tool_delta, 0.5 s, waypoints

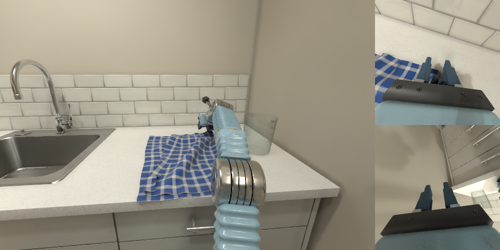R 321 213 73, 32 76 56, -87 0 50, 30. L 80 242 779, -20 53 82, 97 0 24, 32. Camera 1203, 0 29 96, 100 0 0

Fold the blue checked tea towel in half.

R500500500 L510411479504489498500
